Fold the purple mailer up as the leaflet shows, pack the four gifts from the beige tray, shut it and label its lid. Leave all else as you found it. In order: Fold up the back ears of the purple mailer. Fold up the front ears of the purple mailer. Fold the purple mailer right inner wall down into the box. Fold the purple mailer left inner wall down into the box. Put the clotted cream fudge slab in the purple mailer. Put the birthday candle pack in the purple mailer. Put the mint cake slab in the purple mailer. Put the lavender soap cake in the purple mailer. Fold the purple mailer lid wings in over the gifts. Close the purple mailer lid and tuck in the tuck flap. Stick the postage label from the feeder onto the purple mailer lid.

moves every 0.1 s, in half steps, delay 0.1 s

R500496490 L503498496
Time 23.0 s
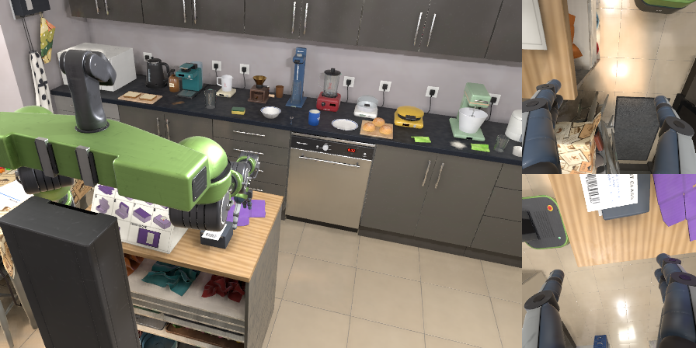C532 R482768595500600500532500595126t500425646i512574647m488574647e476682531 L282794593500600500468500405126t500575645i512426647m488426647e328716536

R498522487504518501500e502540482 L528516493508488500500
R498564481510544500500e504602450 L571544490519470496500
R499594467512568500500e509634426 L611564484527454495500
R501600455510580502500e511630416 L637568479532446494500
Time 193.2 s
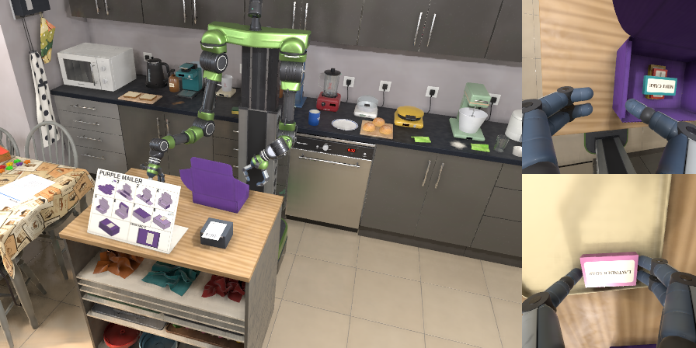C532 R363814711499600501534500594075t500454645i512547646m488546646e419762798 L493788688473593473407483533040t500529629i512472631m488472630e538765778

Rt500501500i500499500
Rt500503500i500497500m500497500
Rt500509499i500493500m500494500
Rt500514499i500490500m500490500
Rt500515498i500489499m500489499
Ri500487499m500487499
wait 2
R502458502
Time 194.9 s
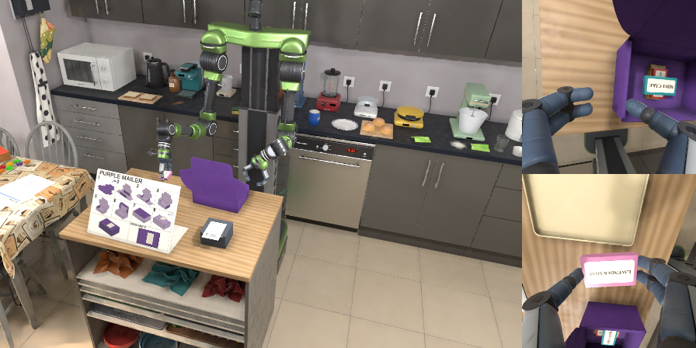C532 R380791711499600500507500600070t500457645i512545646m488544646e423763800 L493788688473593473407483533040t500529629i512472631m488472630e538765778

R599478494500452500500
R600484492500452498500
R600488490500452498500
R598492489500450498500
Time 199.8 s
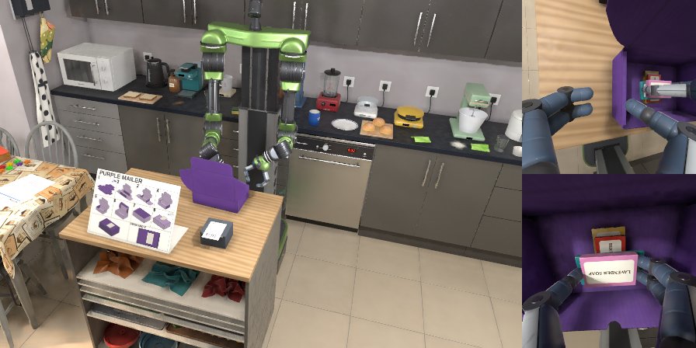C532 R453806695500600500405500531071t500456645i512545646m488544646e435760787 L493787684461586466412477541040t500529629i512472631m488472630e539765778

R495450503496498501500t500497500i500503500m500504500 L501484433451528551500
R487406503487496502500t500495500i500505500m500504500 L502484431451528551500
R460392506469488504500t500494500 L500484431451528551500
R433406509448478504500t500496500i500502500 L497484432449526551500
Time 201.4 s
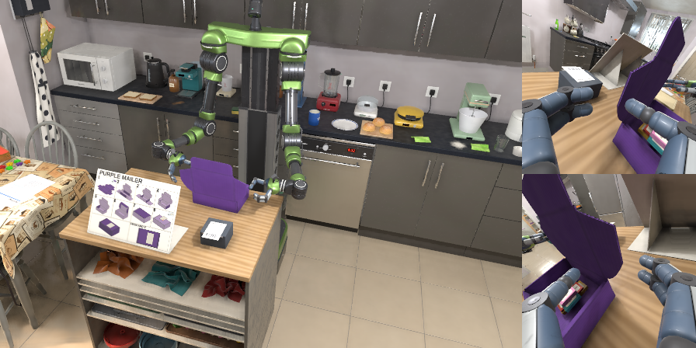C532 R403781693544525414411524461083t500449645i512550646m488549646e421763802 L491780655410509458457474587040t500529629i512472631m488472630e543756747

R458490487478502487500
hold
L503498505
hold
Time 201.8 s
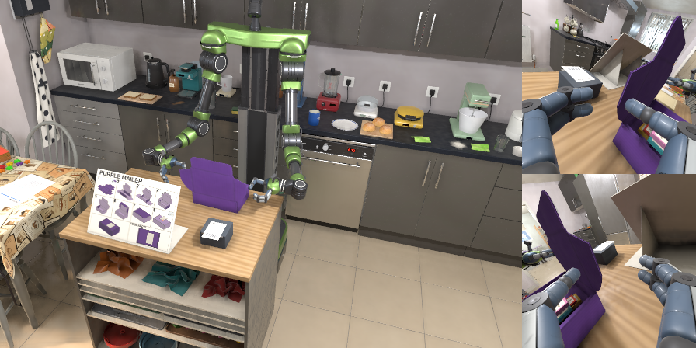C532 R396779690546510412413525457083t500449645i512550646m488549646e412760795 L491780655410509458457474587040t500529629i512472631m488472630e543757747

R502500500
hold
hold
hold
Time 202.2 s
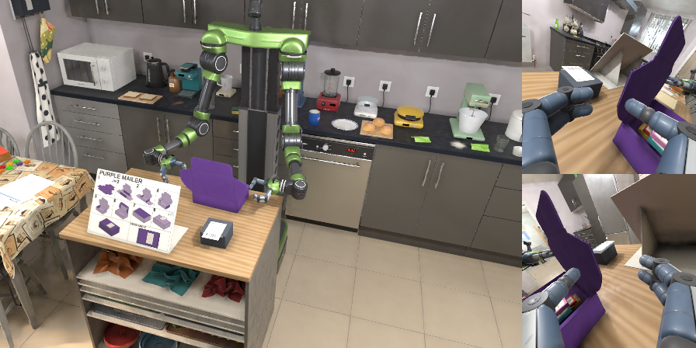C532 R396780690546510412413525458083t500449645i512550646m488549646e412760795 L491780655410509458457474587040t500529629i512472631m488472630e543757747

R504498501 L502496502
hold
hold
hold
hold
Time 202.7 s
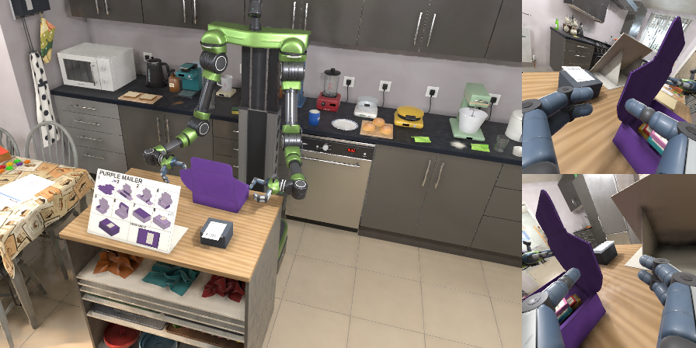C532 R396780690546510412413525458083t500449645i512550646m488549646e412760795 L491779655410509458457474587040t500529629i512472631m488472630e543757747

R517498495498496498500t500509500i500491500m500491500 L480498508500504500500t500499500i500501500m500501500
R535498489498492498500t500513500i500488500m500487500 L461498512500508502500t500496498i500503499m500503499
R548498483498490498500t500513500i500488500m500488500 L446498516500510502500t500498500i500501500m500501500
R552498484498492498500t500512500i500488500m500488500 L443500517t500495498i500504499m500503499
R544498486t500512500i500488500m500488500 L452500517t500500501i500500501m500500501
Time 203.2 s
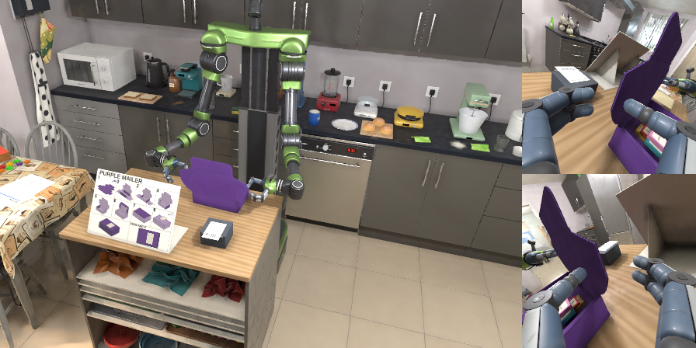C532 R401780688549509413415526455062t500460645i512540646m488539646e413760793 L486779657408509461460474588036t500527628i512474630m488474630e542756747

R534498493t500507500i500492500m500494500 L466500516500502500500
Ri500497500m500497500 L482498511
R510498500t500503500i500497500m500497500 Li500499500
Rm500498500
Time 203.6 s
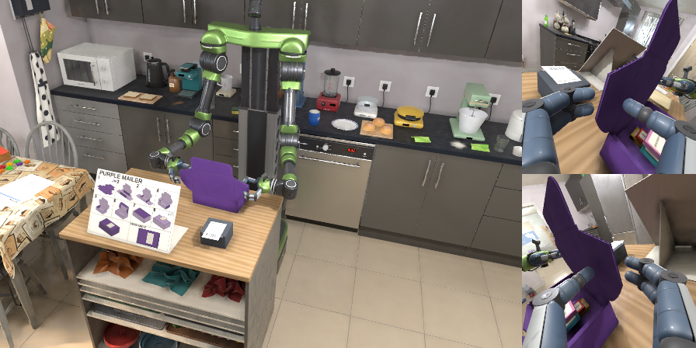C532 R407779686551508414416527453043t500470645i512530647m488530647e415760793 L479780659408509463462474589035t500526629i512474631m488474631e539757748

Rt500508498i500494499m500494499 L500498502
Rt500501500i500499500m500499500
Rt500506499i500495499m500495499
Rt500497501i500500501m500500501
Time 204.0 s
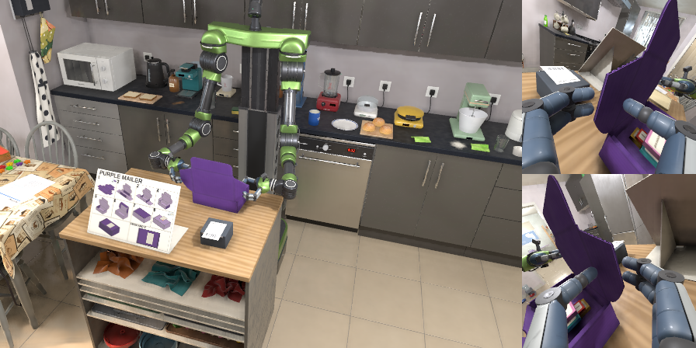C532 R407779686551508414416527453032t500476645i512526646m488525646e415760793 L479780659408509463462474589036t500527629i512474631m488474631e539757748

hold
R499498504
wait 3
Rt500504500i500495499m500495499 Lt500496500i500504500m500504500
Rt500505500i500494499m500494499 Lt500495500i500505500m500505500
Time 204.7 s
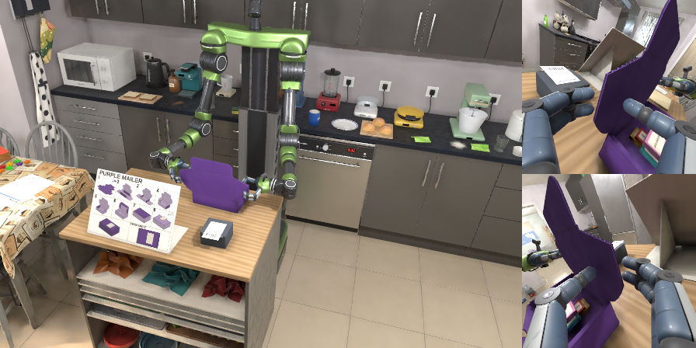C532 R407779686551508414416527453036t500473645i512527647m488526647e415760793 L479780659408509463462474589036t500527629i512474631m488474631e539757748

Ri500494500m500494500 Lt500495500i500505500m500505500
Rt500505500i500495500m500495500 Lt500495500i500505500m500505500
Rt500505500i500496500m500496500 Lt500495500i500505500m500505500
Rt500505500i500495500m500495500 Lt500495500i500505500m500505500
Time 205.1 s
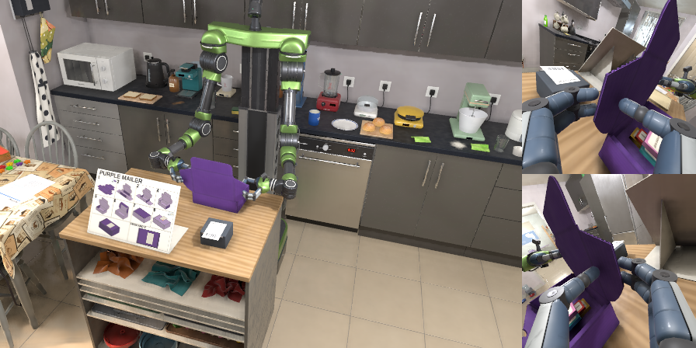C532 R407779686551508414416527453023t500479645i512520647m488519647e415760793 L479780659408509463462474589024t500520629i512480631m488480631e539757748

Rt500505500i500495500m500495500 Lt500495500i500505500m500505500
Rt500505500i500495500m500495500 Lt500495500i500505500m500505500
Rt500505500i500495500m500495500 Lt500495500i500505500m500505500
Rt500505500i500495500m500495500 Lt500495500i500505500m500505500
